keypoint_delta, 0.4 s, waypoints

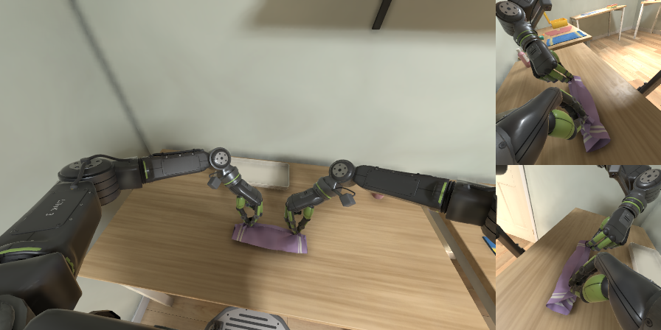R 149 558 261, -6 91 -41, -99 1 16, 0, tips 15 38 125, 25 47 125, 8 49 126, -10 43 56, -22 42 51. L 0 559 287, -6 91 -42, -99 0 13, 0, tips 17 -45 121, 24 -57 125, 6 -51 122, -10 -43 56, -22 -42 51. Base. Camera 1430, 0 72 69, 100 0 0

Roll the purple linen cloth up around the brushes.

R507552546496482469496482469t502526490i495490496m496488493r500499500l501499500 L507552545496482469496482469t500489495i498509497m500503499r500500500l500500500 B500499500
